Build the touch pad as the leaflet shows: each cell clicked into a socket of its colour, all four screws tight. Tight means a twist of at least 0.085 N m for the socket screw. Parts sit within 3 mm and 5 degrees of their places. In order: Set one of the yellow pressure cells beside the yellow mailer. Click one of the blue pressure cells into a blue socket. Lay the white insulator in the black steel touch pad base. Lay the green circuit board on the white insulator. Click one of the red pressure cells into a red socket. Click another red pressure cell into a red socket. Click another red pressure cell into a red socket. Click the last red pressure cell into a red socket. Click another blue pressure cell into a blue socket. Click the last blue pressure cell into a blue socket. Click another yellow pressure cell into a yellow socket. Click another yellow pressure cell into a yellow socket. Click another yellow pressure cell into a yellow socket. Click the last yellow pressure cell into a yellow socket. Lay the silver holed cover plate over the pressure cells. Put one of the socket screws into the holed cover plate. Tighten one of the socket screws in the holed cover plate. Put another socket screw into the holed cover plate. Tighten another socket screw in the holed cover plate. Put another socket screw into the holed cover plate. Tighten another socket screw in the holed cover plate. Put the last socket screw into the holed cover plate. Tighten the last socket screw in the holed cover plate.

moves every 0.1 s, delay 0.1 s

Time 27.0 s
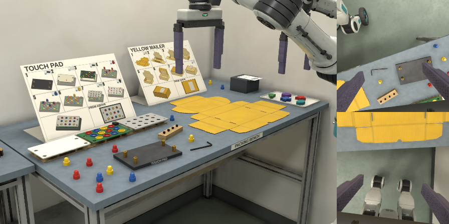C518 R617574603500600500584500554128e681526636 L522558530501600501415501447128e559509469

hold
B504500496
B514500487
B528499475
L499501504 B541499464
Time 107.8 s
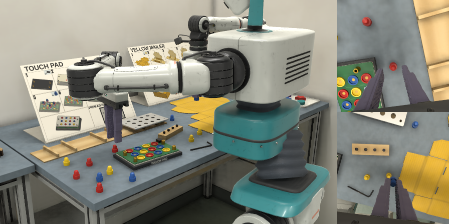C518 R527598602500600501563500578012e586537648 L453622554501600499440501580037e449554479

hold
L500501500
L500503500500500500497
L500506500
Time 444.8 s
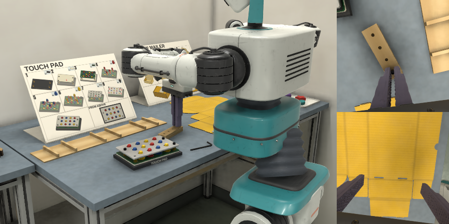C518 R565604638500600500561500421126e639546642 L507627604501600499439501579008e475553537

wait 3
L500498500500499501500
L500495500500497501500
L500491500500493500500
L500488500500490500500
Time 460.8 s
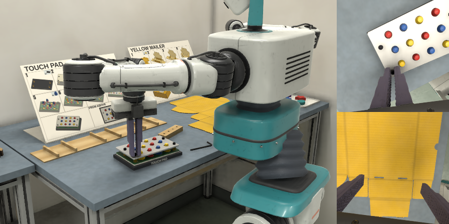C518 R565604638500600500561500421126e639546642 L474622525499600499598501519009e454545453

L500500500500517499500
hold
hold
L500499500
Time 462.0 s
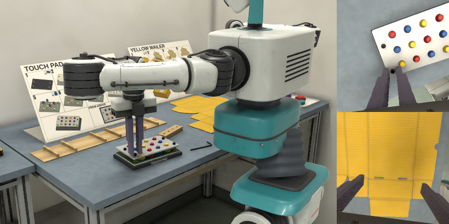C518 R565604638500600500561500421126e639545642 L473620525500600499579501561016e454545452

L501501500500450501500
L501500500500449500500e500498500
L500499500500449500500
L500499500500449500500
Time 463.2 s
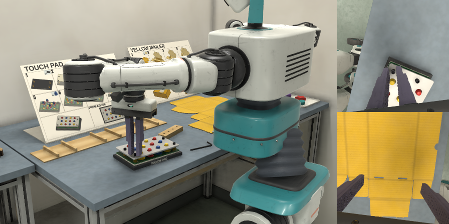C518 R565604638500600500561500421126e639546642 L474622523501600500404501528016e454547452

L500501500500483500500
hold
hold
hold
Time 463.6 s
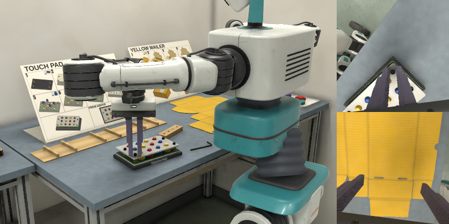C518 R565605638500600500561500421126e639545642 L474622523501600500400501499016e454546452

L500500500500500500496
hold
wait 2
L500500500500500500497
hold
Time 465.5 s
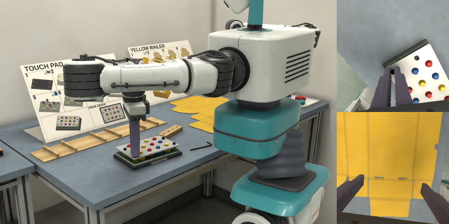C518 R565604638500600500561500421126e639546642 L473622524500600499493501600009e455546452

L500500500500552501500
L500500500500552500500
L500500500500551499500e500498500
L500500500500551500500
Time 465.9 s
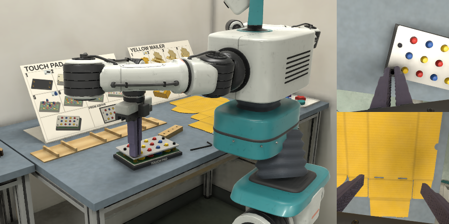C518 R565604638500600500561500421126e639547642 L473622525499600499558501581009e454546452

L500500500500552500500
L500500500500547500500
L500500500500537500500
L500500500500524500507
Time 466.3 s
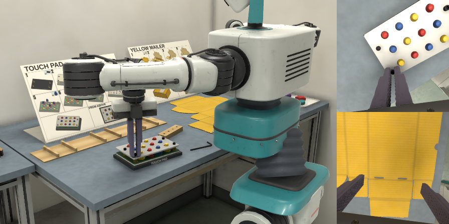C518 R565605638500600500561500421126e639546642 L474622525499600500598501519009e454546452

hold
L500500500500502500500
hold
L500499500500498500500
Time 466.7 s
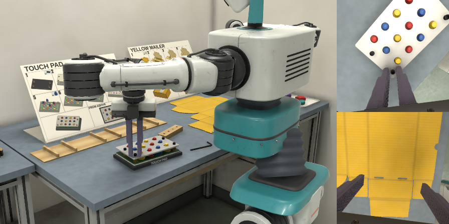C518 R565604638500600500561500421126e639546642 L474622525499600500600501498016e454546452

L500497500500495500500
L500495500500489500500
L500496500500480500500e500495500
Re500502500 L500498500500469500500
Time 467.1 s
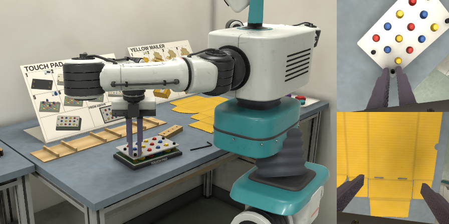C518 R565604638500600500561500421126e639545642 L474621525499600500599501510016e455545452

L500500500500458500500
L500500500500452500500e500499501
L500500500500450500500
L500500501500449500500
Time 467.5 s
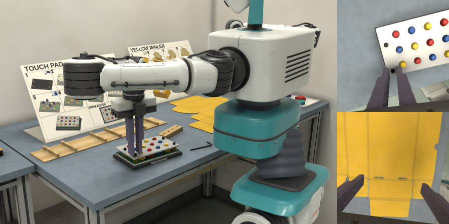C518 R565604638500600500561500421126e639546642 L473620525499600499573501568016e455545452

L500500500500449500500
L500500500500449500500e500498501
L500500500500449500500
L500500501500450500500
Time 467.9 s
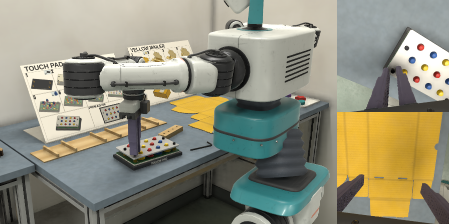C518 R565605638500600500561500421126e639546642 L473621524500600499514501599016e455545452

L500501500500450500500
L500502499500449500500
L500502499500449500500e500499499
Re500500500 L500502500500449500500
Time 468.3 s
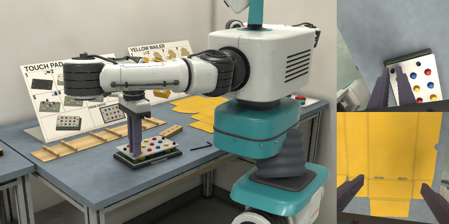C518 R565604638500600500561500421126e639545642 L473621523501600499434501575016e455546452

L499503500500449500500e500500501
L499503500500455500500
L499501500500464500500
L500501500500476500500
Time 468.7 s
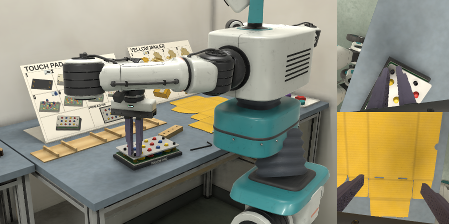C518 R565604638500600500561500421126e639545642 L473622523501600500402501520016e454546452

hold
L501500500500498500500
hold
L500500500
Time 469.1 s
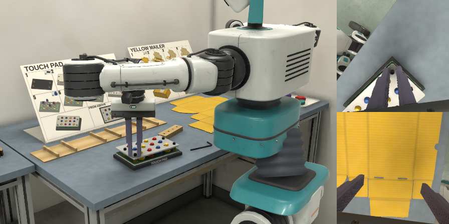C518 R565605638500600500561500421126e639545642 L474622523501600500400501498016e454546452

L500500500500501500496
hold
L500500500500500500500
hold
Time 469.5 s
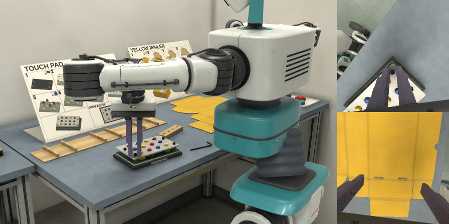C518 R565604638500600500561500421126e639545642 L474622523501600500400501499016e454546452

hold
L500500500500500500497
hold
L499500500500500500497
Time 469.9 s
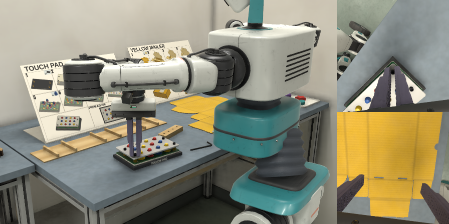C518 R565604638500600500561500421126e639545642 L474622523501600500400501499009e454546452

hold
hold
L499500500500506500500
L499500500500518500500
L500500500500531500500
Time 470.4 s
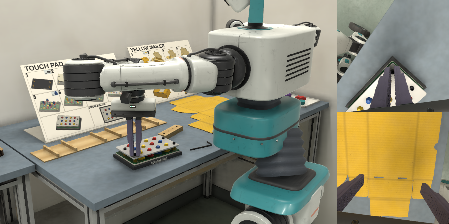C518 R565604638500600500561500421126e639545642 L474622523501600500401501511009e454547452

L500499500500543501500e500497501
L500499500500549501500
L500499500500551500500
L500500500500552500500
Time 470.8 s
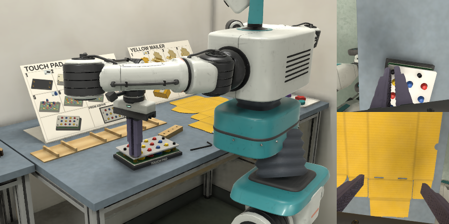C518 R565604638500600500561500421126e639546642 L473622523501600499432501573009e454546452

L500500500500552500500e500497501
L500500500500552500500
L500500500500551500500
L500500500500551500500
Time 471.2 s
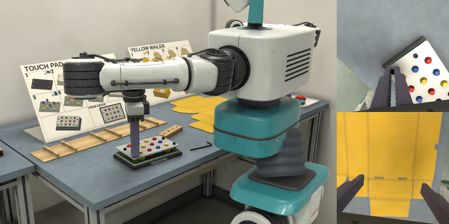C518 R565604638500600500561500421126e639545642 L473622524500600499494501600009e454546452

L499500501500552500500
L499500501500552500500e500497501
L500500500500552500500
L500500500500551500500
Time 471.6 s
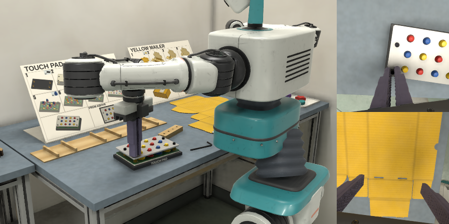C518 R565605638500600500561500421126e639546642 L473622525499600499573501568009e454545452

L499500500500551500500
L499500500500547500500e500498500
L500500500500537500500
L500500500500524500507
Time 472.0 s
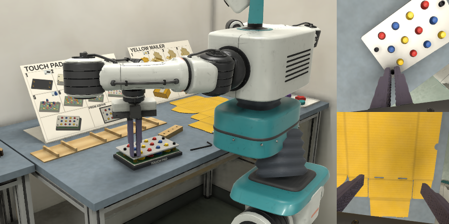C518 R565604638500600500561500421126e639546642 L474622525499600499599501513009e454545452

L500500500500511500500
hold
hold
L500498500500498500500
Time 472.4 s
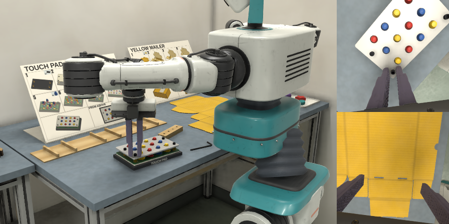C518 R565605638500600500561500421126e639546642 L474622525499600500600501497016e454545452

L500496501500495500500
L501496501500489500500
L501497500500480500500
L501498500500469500500
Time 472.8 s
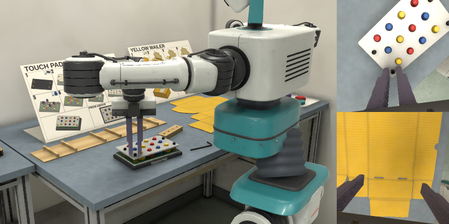C518 R565605638500600500561500421126e639546642 L474621525499600499600501510016e454545453

L500499500500458500500e500498500
L500500500500451500500
L500500499500449500500
L500500499500449500500
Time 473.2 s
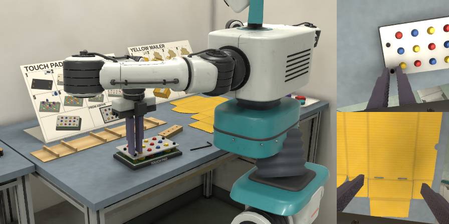C518 R565605638500600500561500421126e639546642 L473620525500600499566501575016e454545452

L500500500500450500500e500498500
L500500500500450501500
L499500500500449501500
L500501500500449500500
